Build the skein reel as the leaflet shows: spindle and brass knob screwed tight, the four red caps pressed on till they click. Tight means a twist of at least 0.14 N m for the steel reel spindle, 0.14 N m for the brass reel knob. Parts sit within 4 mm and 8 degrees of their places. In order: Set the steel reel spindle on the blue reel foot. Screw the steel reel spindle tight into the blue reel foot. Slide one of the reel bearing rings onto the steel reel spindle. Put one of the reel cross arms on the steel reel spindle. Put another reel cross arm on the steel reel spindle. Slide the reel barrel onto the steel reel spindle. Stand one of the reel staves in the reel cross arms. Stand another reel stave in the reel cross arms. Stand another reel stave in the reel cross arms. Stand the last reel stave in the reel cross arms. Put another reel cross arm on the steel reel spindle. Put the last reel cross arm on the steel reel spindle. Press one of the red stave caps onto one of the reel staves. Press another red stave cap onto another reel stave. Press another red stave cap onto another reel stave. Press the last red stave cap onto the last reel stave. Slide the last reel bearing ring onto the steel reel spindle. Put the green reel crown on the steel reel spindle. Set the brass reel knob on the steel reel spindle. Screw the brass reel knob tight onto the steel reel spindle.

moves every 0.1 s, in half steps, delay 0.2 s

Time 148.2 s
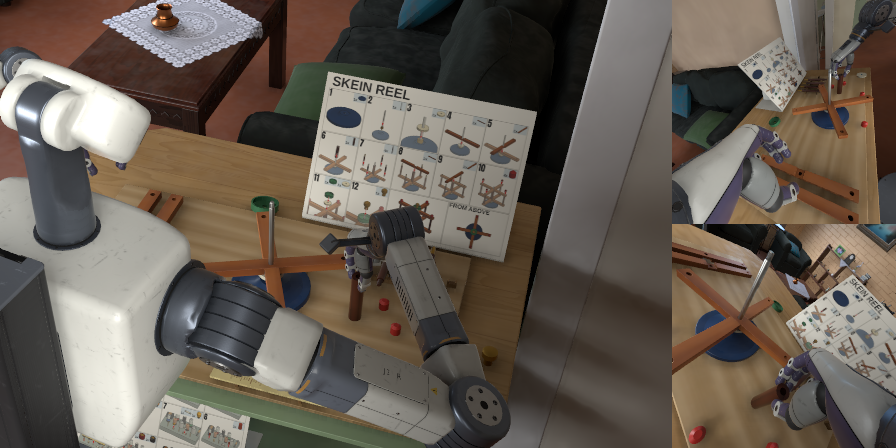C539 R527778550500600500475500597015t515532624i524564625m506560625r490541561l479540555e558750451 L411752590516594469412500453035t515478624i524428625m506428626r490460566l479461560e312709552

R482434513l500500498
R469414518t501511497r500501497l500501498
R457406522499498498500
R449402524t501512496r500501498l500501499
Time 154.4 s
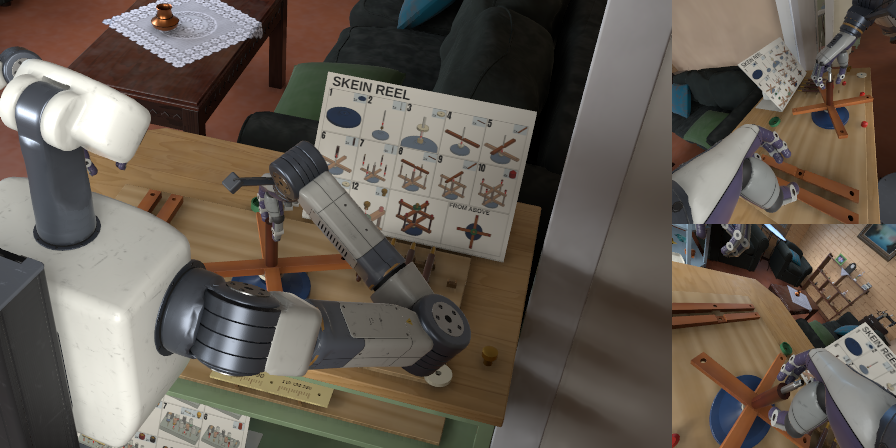C539 R488763566499600501475499597038t515520624i524573625m506573625r490541562l478540557e549750490 L411752590516594469412500453035t515478624i524428625m506428626r490460566l479461560e312709552

R500468500500502500500r500500502
R503468501500510500500r500500502l501500501
R508478502500518500500t500504501i500496501m500495500r500499502
R513486502498528501500
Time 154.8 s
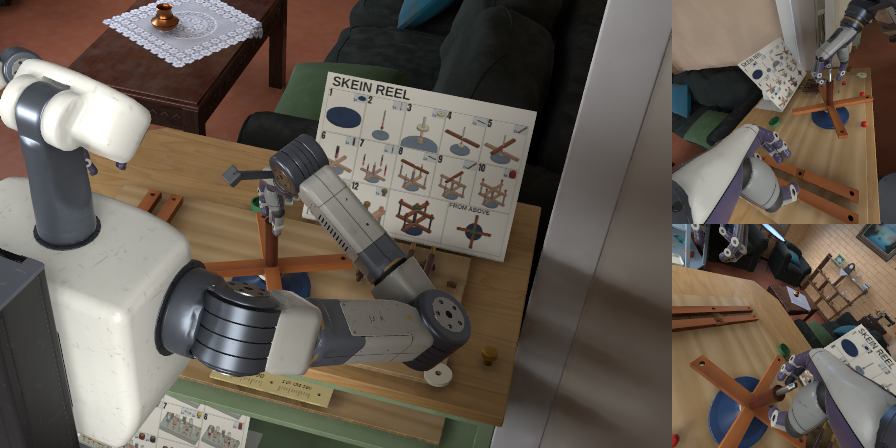C539 R488758566499600501477499597038t515520624i524573625m506573625r490541565l478540559e549747492 L411752590516594469412500453035t515478624i524428625m506428626r490460566l479461560e312709552

R517490502498536501500t500504500i500495500m500495500
R522494502497540499500i500498500m500499500
R524498502497540499500t501506499i499496499m500497499
R527502503497542499500t500503500i500498500m501498500
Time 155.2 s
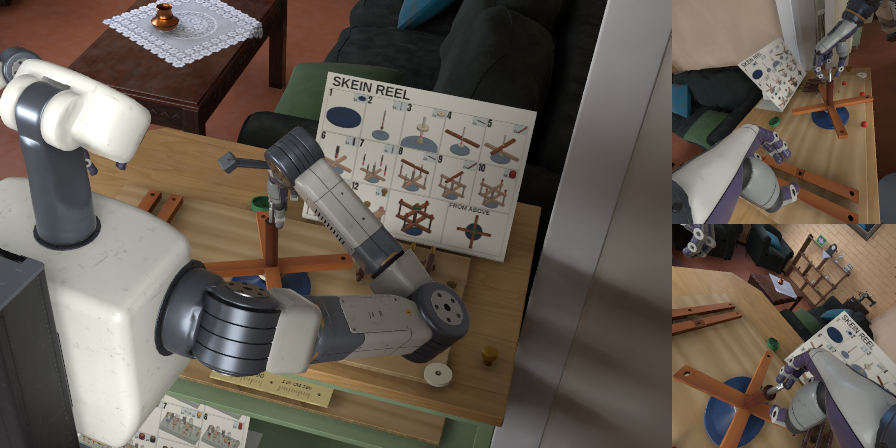C539 R491756566499600500500500600028t515525624i524568625m506568626r490540566l479540559e548746494 L411752590516594469412500453035t515478624i524428625m506428626r490460566l479461560e312709552

R530506504497542499500t500504499i500497499m500497499
R532508505499542498500t500499500i500501500m500501500
R535510505499542498500t500500501i500500501m500501500e499496505
R538512506496542498500t500499501i500500501m500501501e507478505
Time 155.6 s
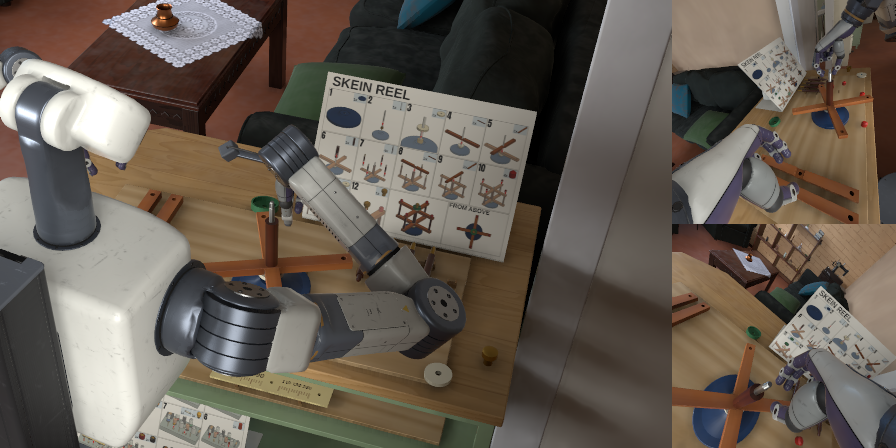C539 R497756567499600499528501596022t515529624i524565625m506565625r490540566l479540559e547747496 L411752590516594469412500453035t515478624i524428625m506428626r490460566l479461560e312709552

R541514507496542498500e518460504
R543516508499542498500e517458502
R545518507499540498500e517468497
R550518506499540498500e516466496
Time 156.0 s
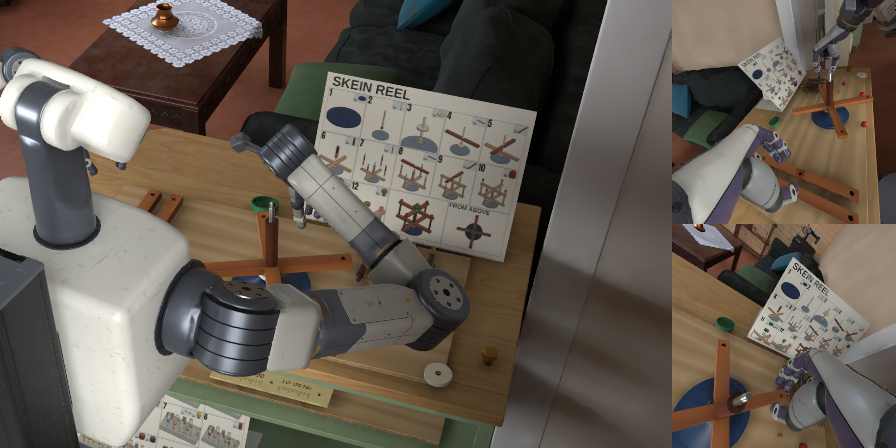C539 R505759568499600498555502584023t515528625i524566626m506566626r490540566l479540559e549741496 L411752590516594469412500453035t515478624i524428625m506428626r490460566l479461560e312709552

R552518507499542498500e513464499
R555520508499542498500e510466501
R555522508499542498500e509474500
R556524510499542498500e506484499
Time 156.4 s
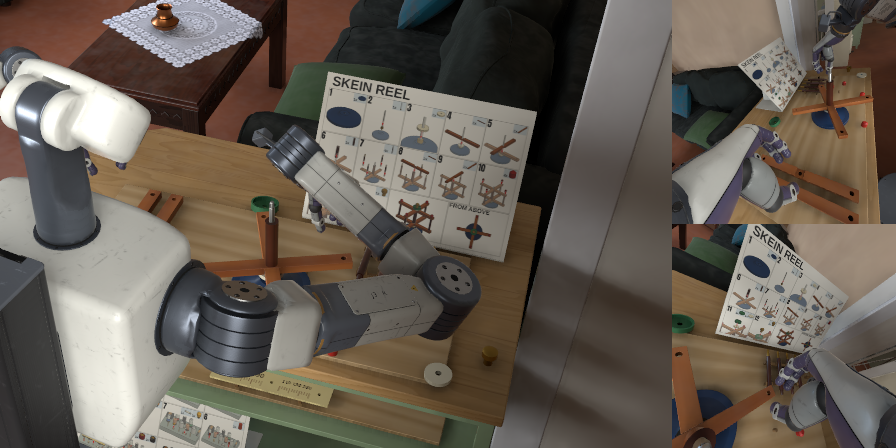C539 R515763570500600497576502565023t515528625i524565626m506566626r490540566l479540559e552734496 L411752590516594469412500453035t515478624i524428625m506428626r490460566l479461560e312709552

R559526510500542500500e502486503
R561526511500542500500e502484503
R564526512501542497500e500490504
R566526511501540497500
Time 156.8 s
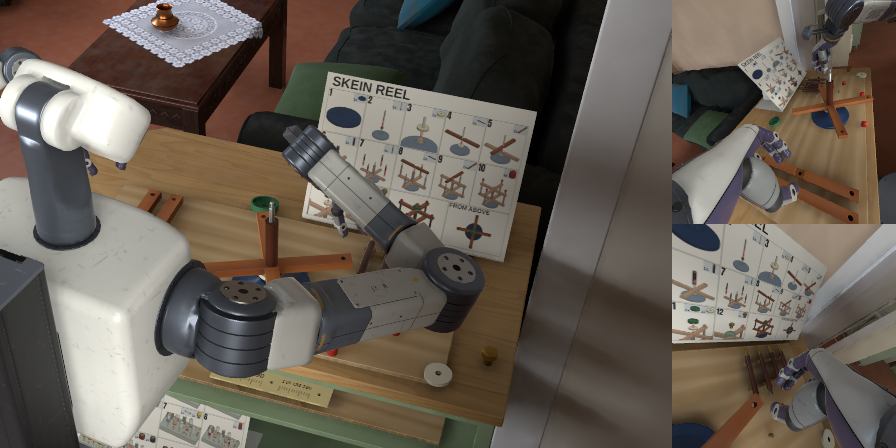C539 R527768572499600497592502540023t515528625i524565626m506566626r490540566l479540559e553731496 L411752590516594469412500453035t515478624i524428625m506428626r490460566l479461560e312709552

R570530511501540497500
R574530513501542497500
R575532515502542499500
R574534513502542499500
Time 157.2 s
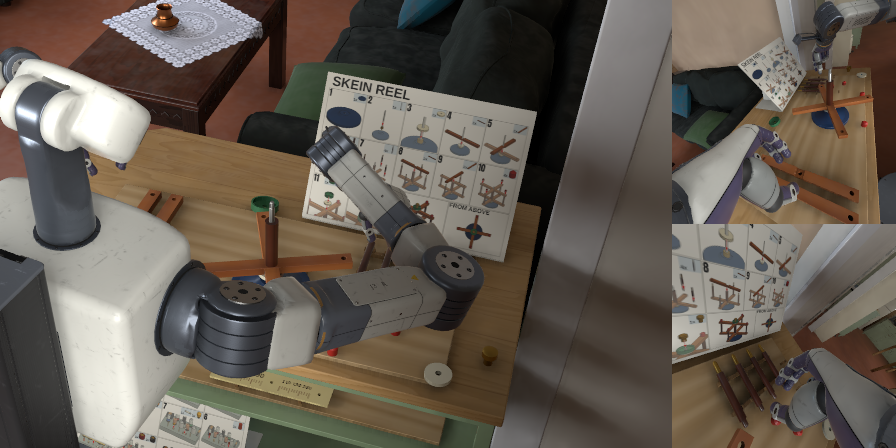C539 R541774574500600498599501513023t515528625i524565626m506566626r490540566l479540559e552732497 L411752590516594469412500453035t515478624i524428625m506428626r490460566l479461560e312709552

R574536513502542499500
R567536513502538499500
R556536510502532499500
R541532507502522499500
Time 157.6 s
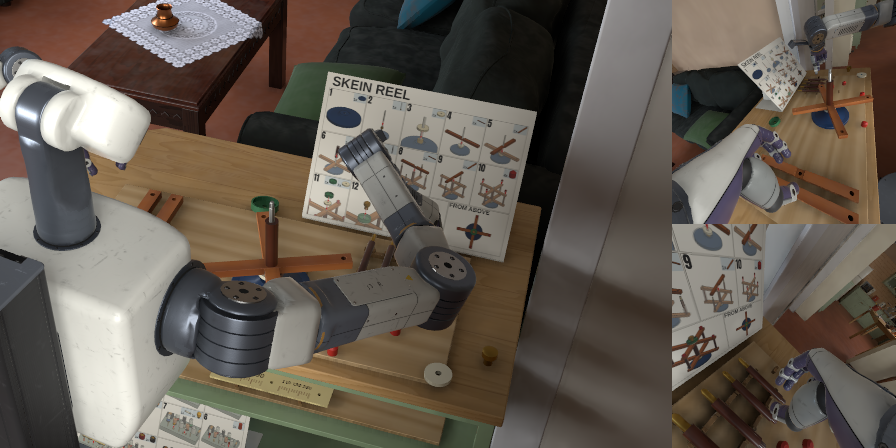C539 R555781577499600499599501485023t515528625i524565626m506566626r490540566l479540559e549735500 L411752590516594469412500453035t515478624i524428625m506428626r490460566l479461560e312709552

R525526504502512499500
R511516503
hold
hold
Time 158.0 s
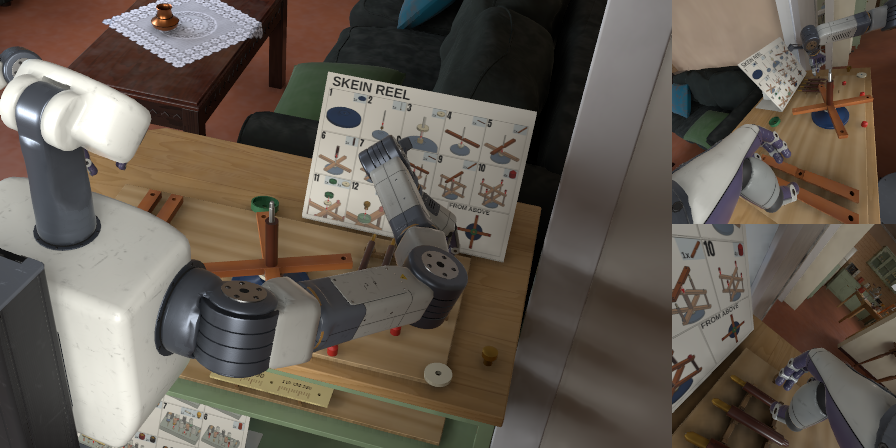C539 R561786578499600499597501474023t515528625i524565626m506566626r490540566l479540559e547737502 L411752590516594469412500453035t515478624i524428625m506428626r490460566l479461560e312709552

hold
hold
R501514502e499498505
R500530504
R499540505499500498500
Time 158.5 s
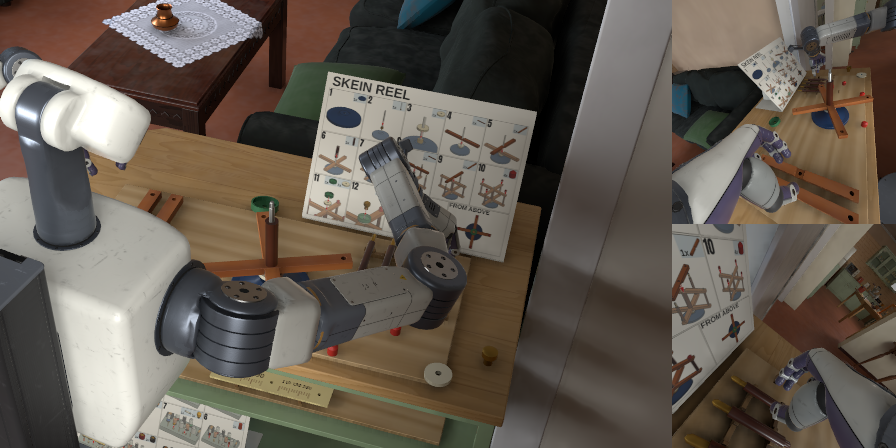C539 R561787578499600500597501474023t515528625i524565626m506566626r490540566l479540559e547736502 L411752590516594469412500453035t515478624i524428625m506428626r490460566l479461560e312709552

R498538504
R498534501
R499530498
R500518500
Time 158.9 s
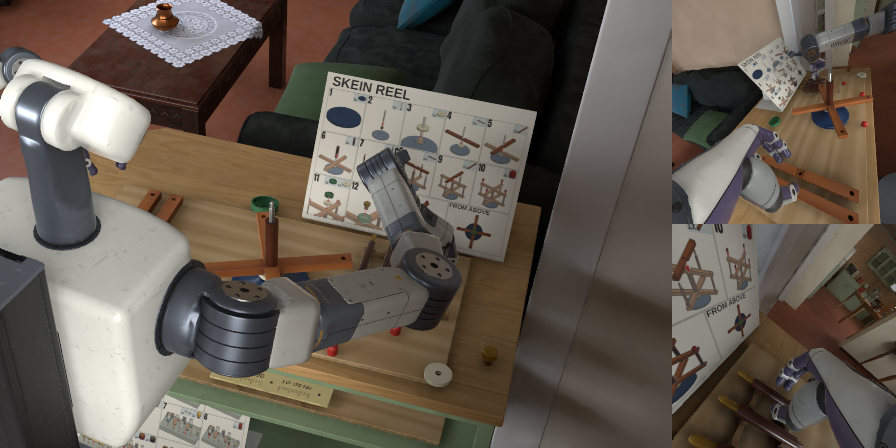C539 R561794579500600499597500474023t515528625i524565626m506566626r490540566l479540559e545739503 L411752590516594469412500453035t515478624i524428625m506428626r490460566l479461560e312709552

hold
hold
Rt500506500i500493500m500494500
hold
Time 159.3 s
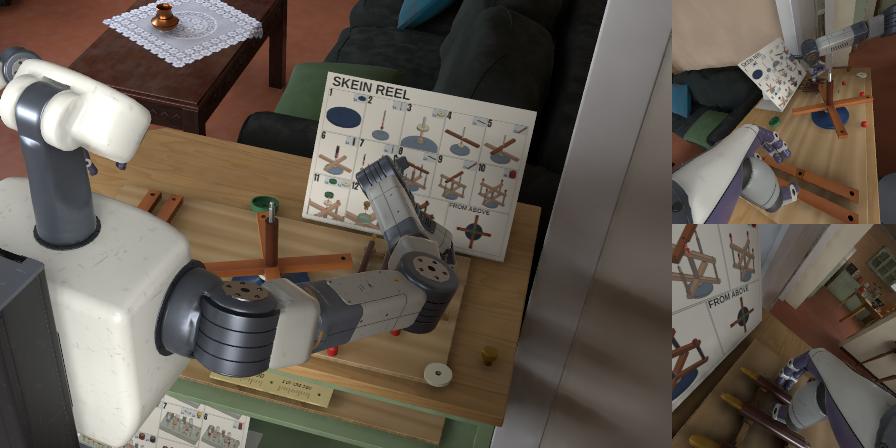C539 R561797579500600499597500474023t515528625i524565626m506566626r490540566l479540559e545740503 L411752590516594469412500453035t515478624i524428625m506428626r490460566l479461560e312709552

Rt500506500i500493500m500494500
Rt500505499m500494499
Rt500505499i500498499m500494499
Rt500504499i499495499m500498499
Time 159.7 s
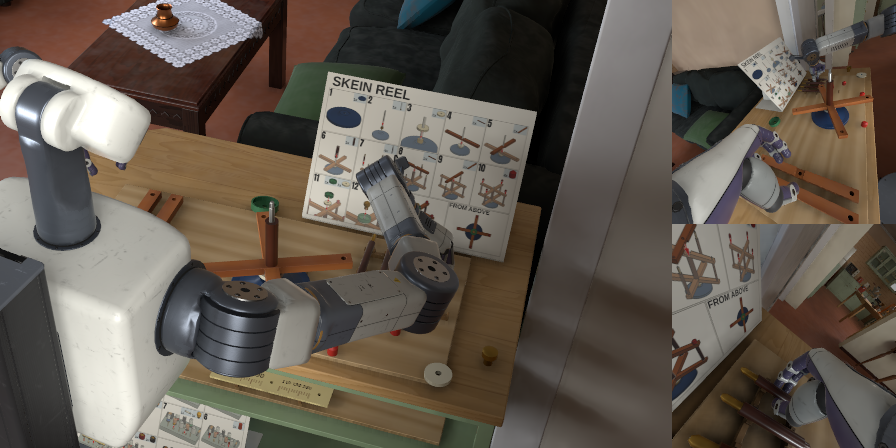C539 R561797579500600499597500474011t515534625i524559627m506559626r490540566l479540559e545740503 L411752590516594469412500453035t515478624i524428625m506428626r490460566l479461560e312709552

Rt501510497i499492497m500495497r500500498l500500499
Rt502516494i498489496m500493496r500500497l500500497
Rt502518494i498489496m499492496
Rr500500497l501500498
Rr500500497l501501498
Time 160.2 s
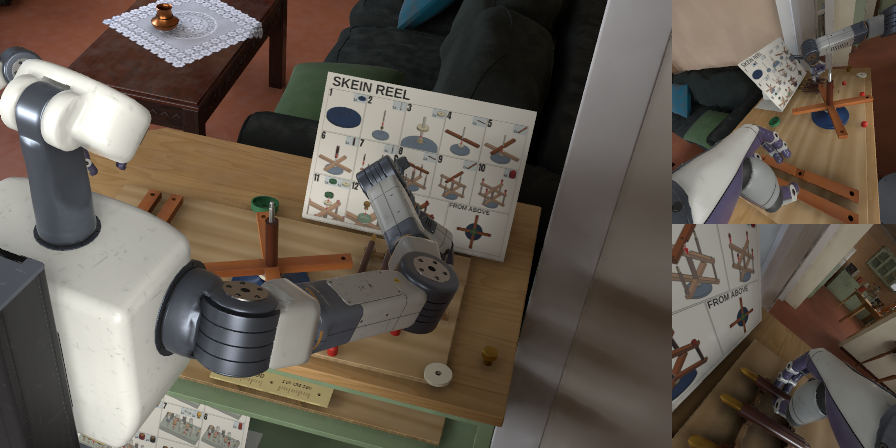C539 R561797579500600499597500474008t515535624i524558626m507559625r490540564l479540557e545740503 L411752590516594469412500453035t515478624i524428625m506428626r490460566l479461560e312709552

Rl501501498
Rr500500497l500500498
Rl500500498
R497492499r500501497l500500498
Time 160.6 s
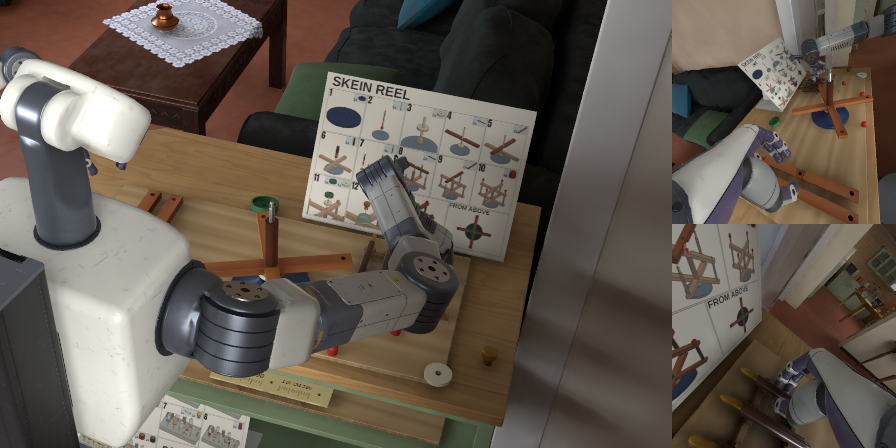C539 R561797579500600499597500474008t515535624i524558626m506559625r491540560l479540554e545740503 L411752590516594469412500453035t515478624i524428625m506428626r490460566l479461560e312709552

R497478499
R496470500504498502500t501516494l500501498
R494472501507494505500r499501499
R491476500513488511500
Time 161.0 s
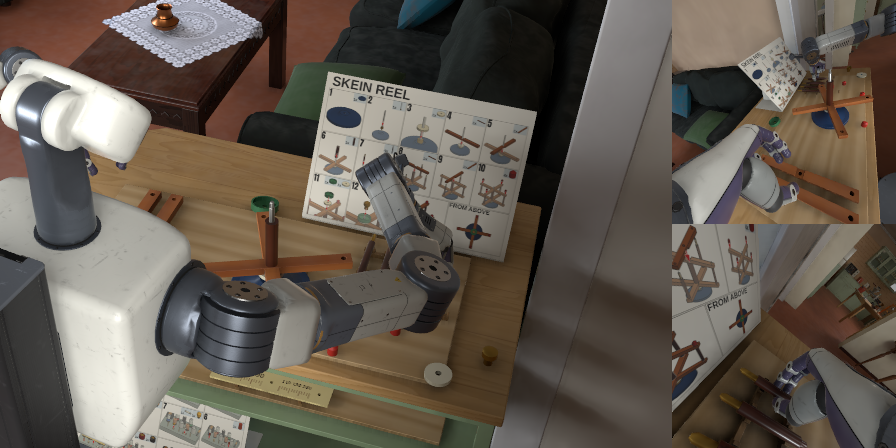C539 R560793579500600500597500475008t515535624i524558626m506559625r491541558l479541552e546739503 L411752590516594469412500453035t515478624i524428625m506428626r490460566l479461560e312709552

R487476501518480515500
R480472502523476519500t503517494r500501499
R475472505524472521500e533492449
R472472507525472523500
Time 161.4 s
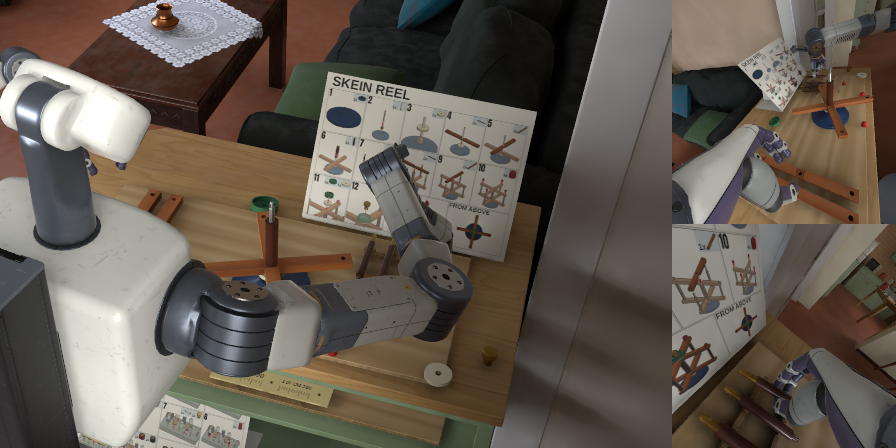C539 R557788579490599511598511487008t515535624i524558626m506559625r490542557l479541551e551739495 L411752590516594469412500453035t515478624i524428625m506428626r490460566l479461560e312709552

R470474508524472521500
R467474507525474520500
R467476507525472520500
R465476506525472523500
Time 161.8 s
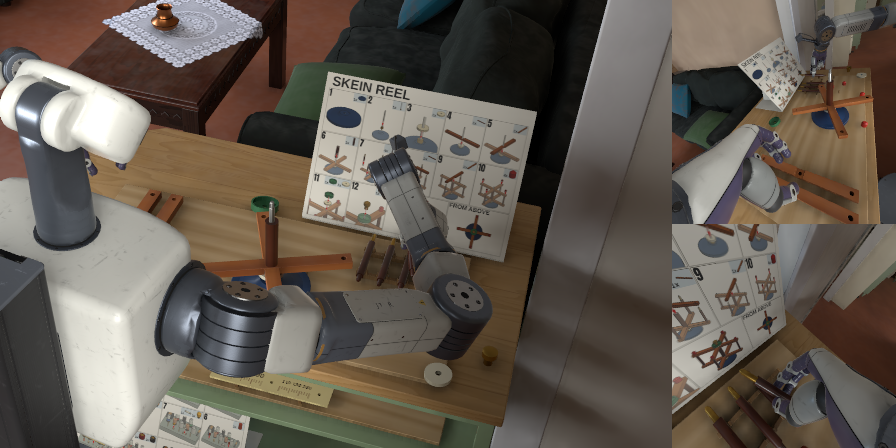C539 R551783581473593523596526509008t515535624i524558626m506559625r490542556l479541551e556738486 L411752590516594469412500453035t515478624i524428625m506428626r490460566l479461560e312709552

R466478508524472521500
R464480509524472521500
R461480508524472521500
R459482509524472521500
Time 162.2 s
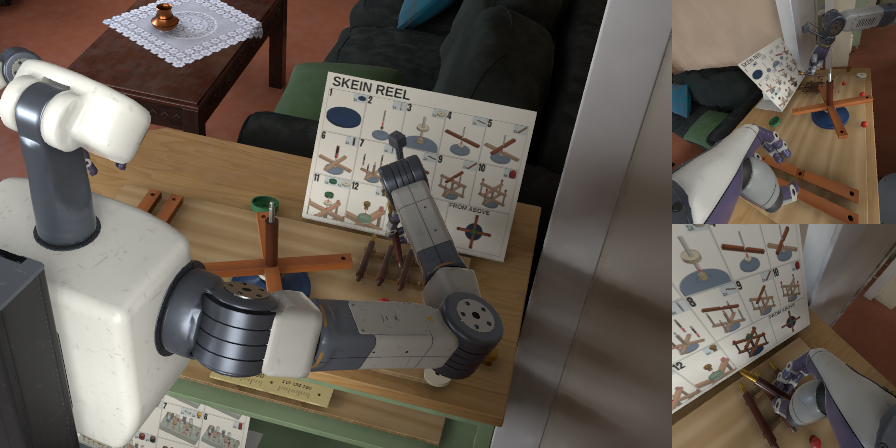C539 R543778583455584531588536532008t515535624i524558626m506559625r490542556l479541551e558739479 L411752590516594469412500453035t515478624i524428625m506428626r490460566l479461560e312709552

R456482511524472521500
R457484513524472521500
R457484513522472522500
R457484513522472522500e497512490
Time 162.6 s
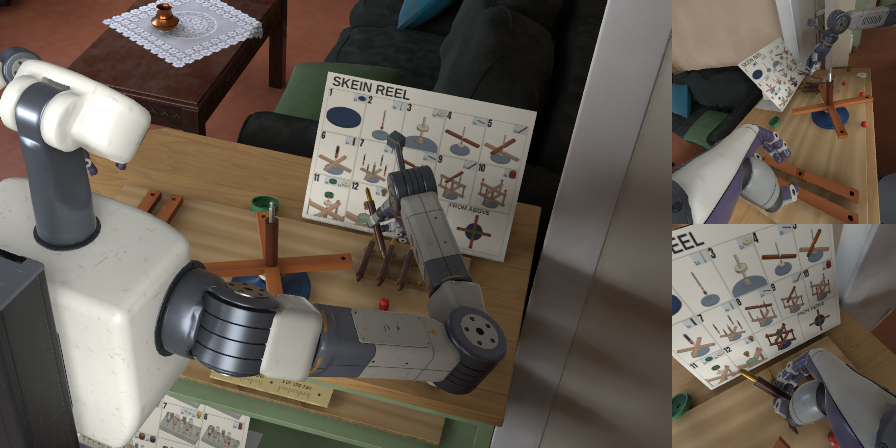C539 R533774586437571533574540554008t515535624i524558626m506559625r490542556l479541551e559742474 L411752590516594469412500453035t515478624i524428625m506428626r490460566l479461560e312709552

R451484514524472521500e494514497
R449486515524472521500
R447488516522470522500
R448488518522470522500
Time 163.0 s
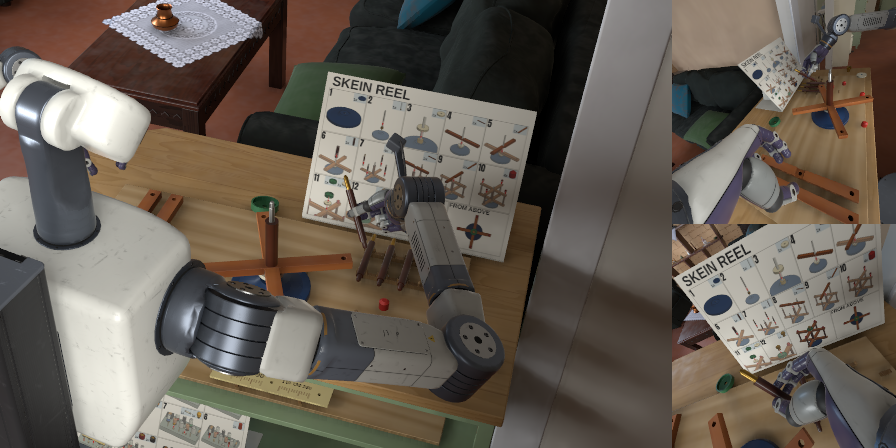C539 R523770588422556529555540573008t515535624i524558626m506559625r490542556l479541551e557745474 L411752590516594469412500453035t515478624i524428625m506428626r490460566l479461560e312709552

R448488518522472522500
R446490519522472522500
R445492520522472522500
R445494520522470522500
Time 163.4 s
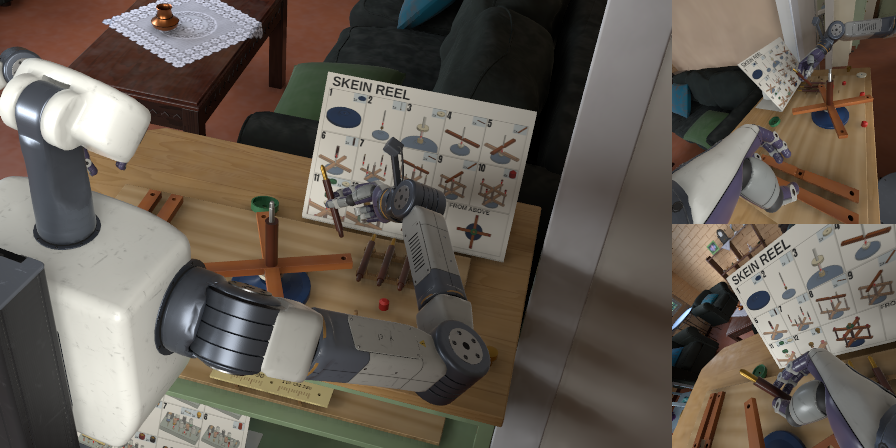C539 R512767591410540519534535587008t515535624i524558626m506559625r490542556l479541551e553751478 L411752590516594469412500453035t515478624i524428625m506428626r490460566l479461560e312709552

R444496518522470522500
R444496518522472522500
R441498517522472522500
R442498519520472523500
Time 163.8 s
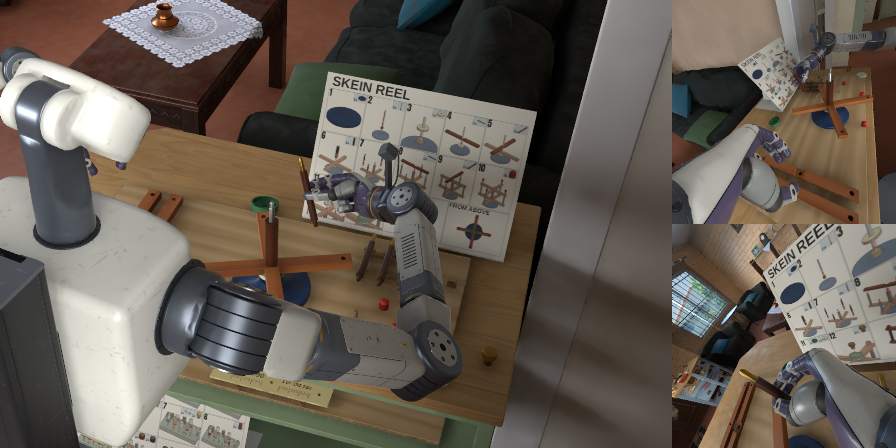C539 R501765595403524505510524596008t515535624i524558626m506559625r490542556l479541551e544760487 L411752590516594469412500453035t515478624i524428625m506428626r490460566l479461560e312709552

R442502519520472523500
R445504520520472523500
R449506520520472523500
R460504518515478519500
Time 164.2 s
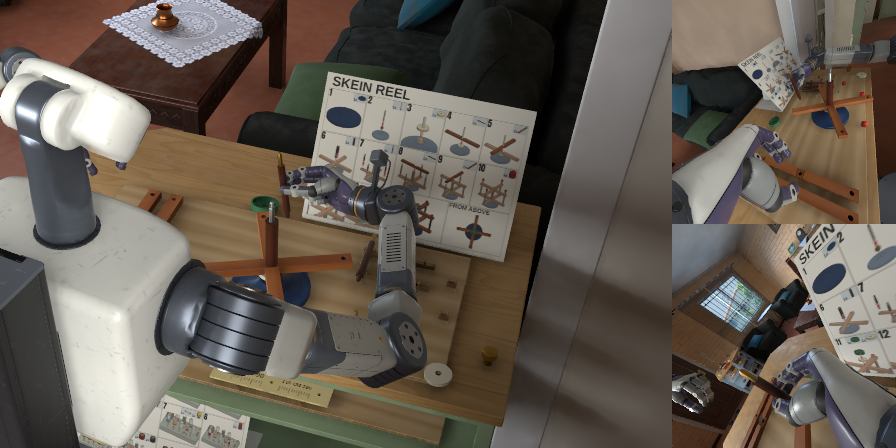C539 R489765598401508488488510599008t515535624i524558626m506559625r490542556l479541551e532764498 L411752590516594469412500453035t515478624i524428625m506428626r490460566l479461560e312709552

R469506511511484512500
R482506505506492506500
R491504500i497489496m500493497r500501499
hold
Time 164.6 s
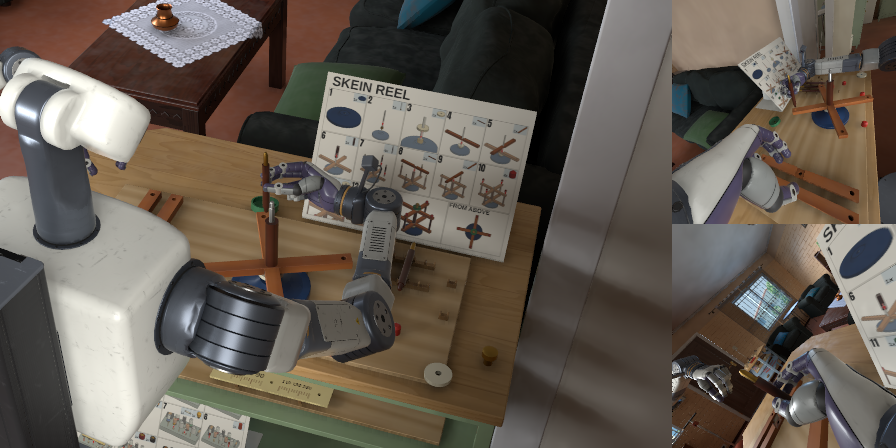C539 R483766600403500476476500597008t515535624i524558626m506559625r490542556l479541551e523763507 L411752590516594469412500453035t515478624i524428625m506428626r490460566l479461560e312709552

R500502500500500500500
hold
hold
R497506499498500501500
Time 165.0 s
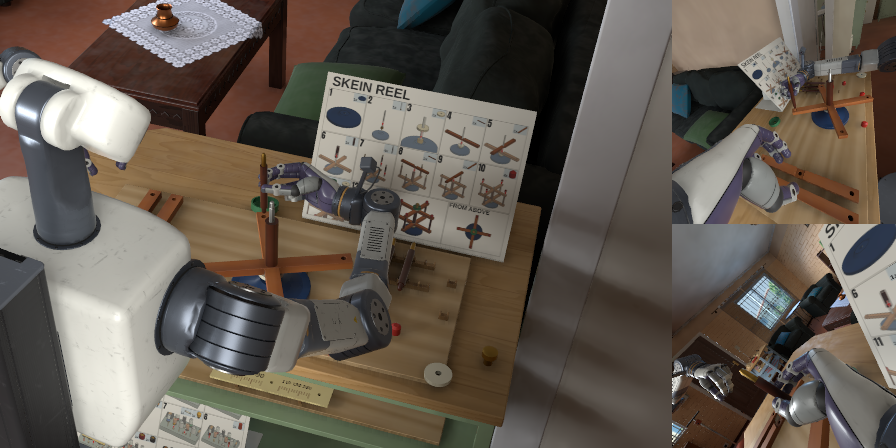C539 R483766600403500476476500597008t515535624i523558626m506558625r490543556l479541551e522763508 L411752590516594469412500453035t515478624i524428625m506428626r490460566l479461560e312709552

R497512499497500502500
R499518498
R500520500
R500522500
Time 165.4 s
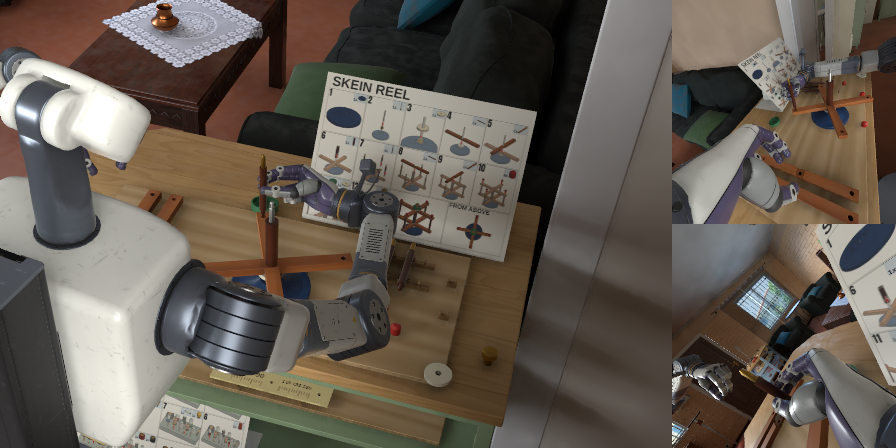C539 R483768600403499476476501597008t515535624i523558626m506558625r490543556l479541551e522764508 L411752590516594469412500453035t515478624i524428625m506428626r490460566l479461560e312709552

R500520500
R502512499
hold
hold
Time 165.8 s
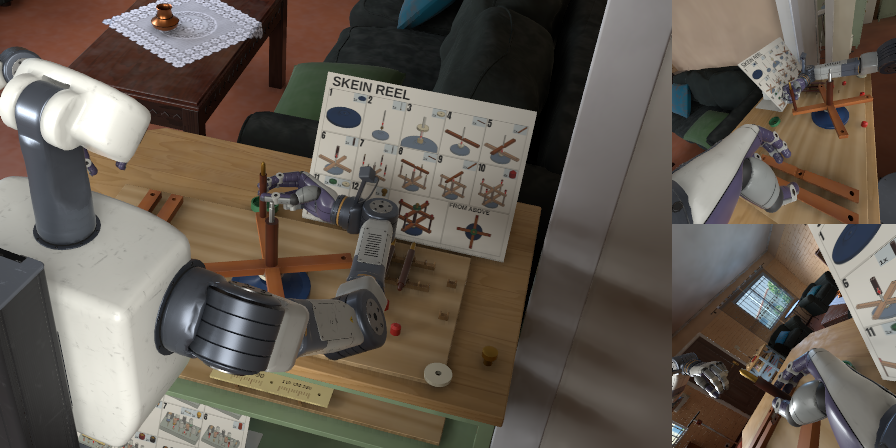C539 R483772600403499476476501597008t515535624i523558626m506559625r490543556l479541551e520764508 L411752590516594469412500453035t515478624i524428625m506428626r490460566l479461560e312709552

hold
R501500502t502509497i499494498m500497499
R505500501t501500500i500500501m500499500
R518498504t500498500i500502500m500502500
R531496506499500498500t500496500i500504500m500504500
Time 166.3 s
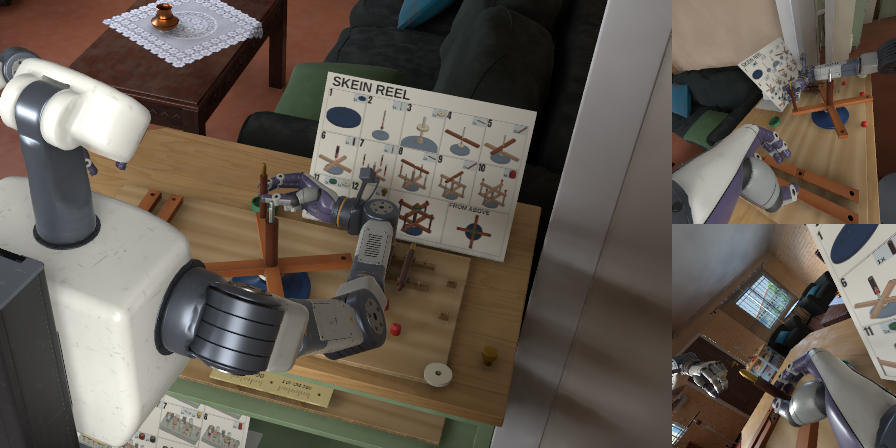C539 R483772600403499476476501597010t515534624i523558626m506559625r490543556l479541551e520764508 L411752590516594469412500453035t515478624i524428625m506428626r490460566l479461560e312709552

R532494507495502496500t500490499i500512499m500511499r500499502l500499501
R524496502493506492500t500490500i500512499m500510500r500497503l500498505
R520502495488514486500t500494500i500508499r500498506e540510461
R521504493483520482500t500503500i500498499m500497500r500499504e551516444
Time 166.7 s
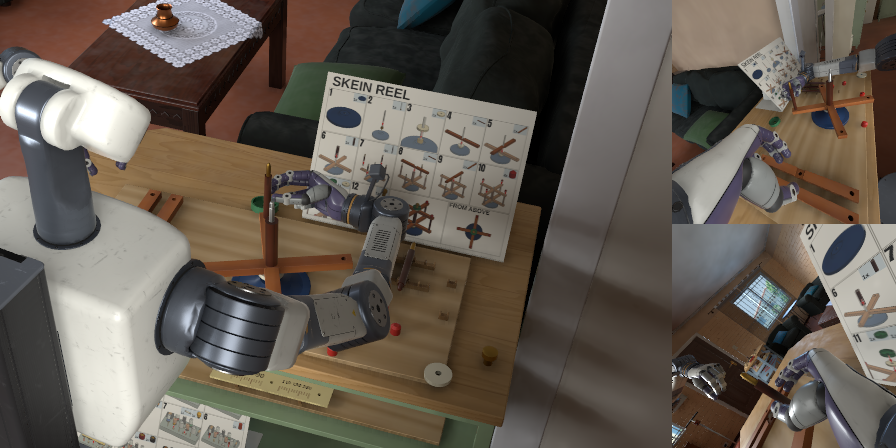C539 R488771601403501478478504597028t515525624i523568626m506568625r490541557l478540552e523761509 L411752590516594469412500453035t515478624i524428625m506428626r490460566l479461560e312709552

R526504490479524480500i500495500e555510439
R528506489479526480500r500500502l501500502e554502442
R533508486476526479500e555492443
R533508486476526479500r500500502
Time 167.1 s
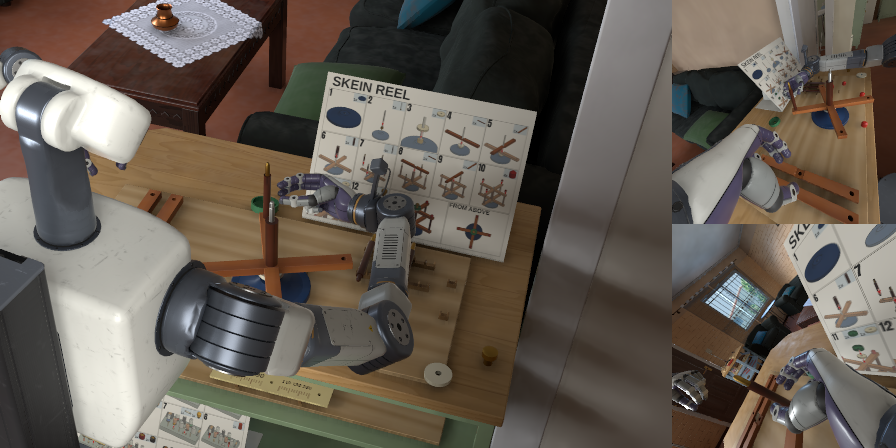C539 R493772600401512492494519598023t515527624i523566625m506566625r490540562l478539556e533763498 L411752590516594469412500453035t515478624i524428625m506428626r490460566l479461560e312709552

R538508485478526478500r500500502l500500502
R539508487478526478500r500500502
R540508486476526479500r500500502l500500502
R539508487476526479500
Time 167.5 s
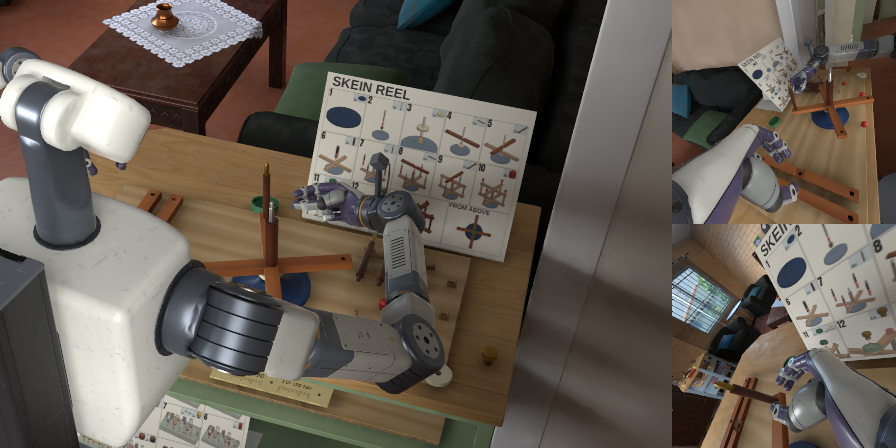C539 R501775597404526506515533593022t515528624i523566625m506565625r490540564l479539559e543759489 L411752590516594469412500453035t515478624i524428625m506428626r490460566l479461560e312709552

R539510487478526478500
R540510486478526478500
R540508486476526479500
R543508487476526479500
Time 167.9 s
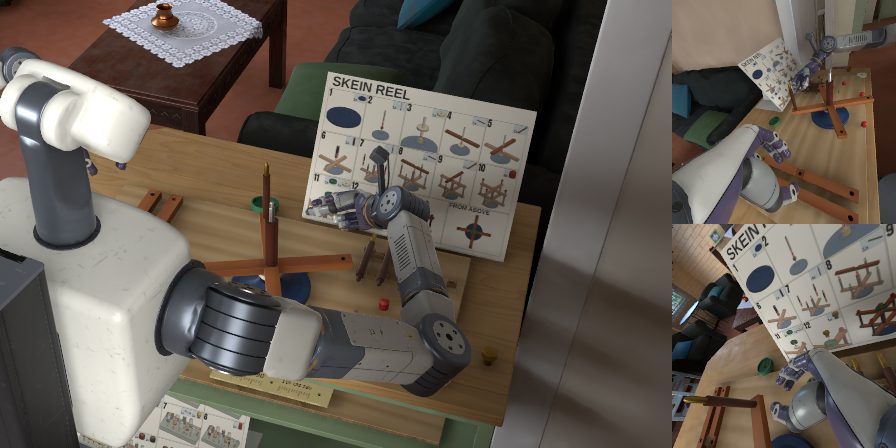C539 R509777595411542518537543582022t515528624i523566625m506565625r490540566l479539560e551752483 L411752590516594469412500453035t515478624i524428625m506428626r490460566l479461560e312709552

R543508487476526479500
R542508485476526479500
R540508486476526479500
R540506486476526479500
